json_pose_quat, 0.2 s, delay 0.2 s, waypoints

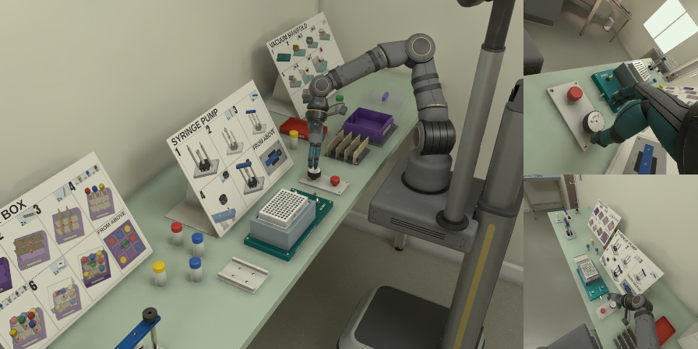R 358 175 77, 0 0 -100, -27 96 0, 58, tips 13 4 105, 18 75 105, 4 75 105. Base. Camera -202 1471 974, 41 -72 -56, -87 -50 -1
{"arm": {"position": [0.358, 0.175, 0.077], "rotation": [0.001, 0.136, -0.991, 0.000], "gripper": 0.058, "thumb": [0.013, 0.004, 0.105], "index": [0.018, 0.075, 0.105], "middle": [0.004, 0.075, 0.105]}, "base": [0.000, 0.000, 0.000]}

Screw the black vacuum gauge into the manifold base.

{"arm": {"position": [0.358, 0.176, 0.070], "rotation": [0.002, 0.136, -0.991, 0.001], "index": [0.018, 0.074, 0.105], "middle": [0.004, 0.074, 0.105]}}
